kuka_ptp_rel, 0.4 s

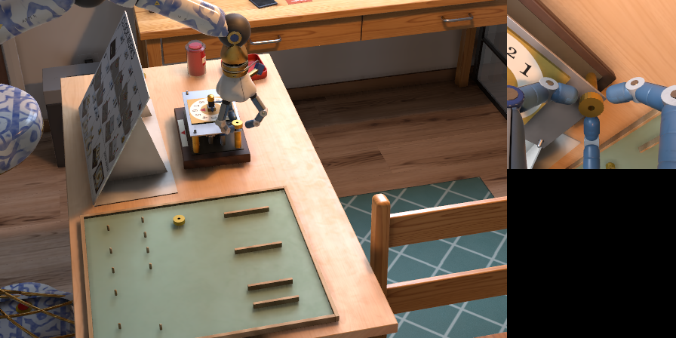R joints -3 63 -11 56 10 61 70, 677 -25 86, 0 0 -100, 22 -98 1, 33, tips 0 -24 132, 22 13 132, -21 12 132. Torso joints 582. Base. Camera 419 -1661 1183, 14 79 -59, 98 -19 -2

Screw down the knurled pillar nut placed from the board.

PTP_REL {A1 4.67, A2 0.00, A3 10.03, A4 -0.71, A5 -10.00, A6 0.35, A7 -46.69}
GRIP(33.6)
